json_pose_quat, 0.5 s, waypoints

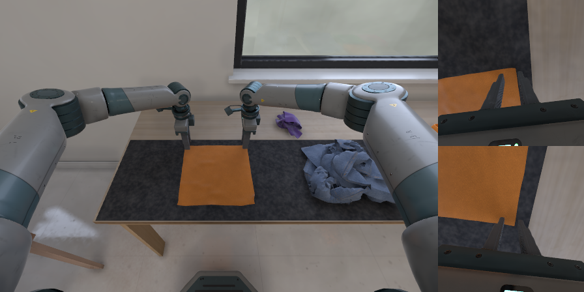R 697 -119 36, 0 0 -100, 100 0 0, 33. L 692 144 36, 0 0 -100, 100 1 0, 33. Base. Head 0 49. Camera 135 0 660, 66 0 -76, 0 -100 0
{"right": {"position": [0.697, -0.119, 0.036], "rotation": [0.002, 0.706, 0.708, -0.001], "gripper": 0.033}, "left": {"position": [0.692, 0.144, 0.036], "rotation": [0.001, -0.704, -0.710, 0.002], "gripper": 0.033}, "base": [0.000, 0.000, 0.000], "head": [0.000, 0.851]}

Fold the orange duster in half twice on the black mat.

{"right": {"position": [0.696, -0.118, 0.013]}, "left": {"position": [0.689, 0.145, 0.013]}}
